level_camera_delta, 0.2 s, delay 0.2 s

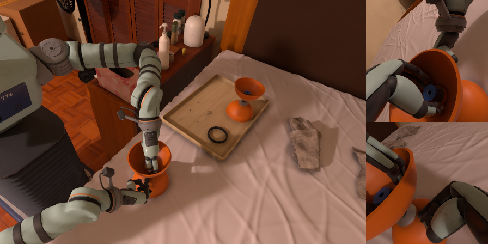R -61 633 317, 21 45 87, 87 33 -38, 0, tips 18 37 67, 15 39 104, 5 37 62. L -49 574 350, 0 100 1, -27 -1 96, 34, tips 13 -15 105, 17 -62 105, 3 -62 106. Base. Camera 687, 7 74 67, 100 -9 0

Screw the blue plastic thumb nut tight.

R502508501499500501500t500500501i496525503m500500500 L502501498500408500499t500500500i500500500 B500500500
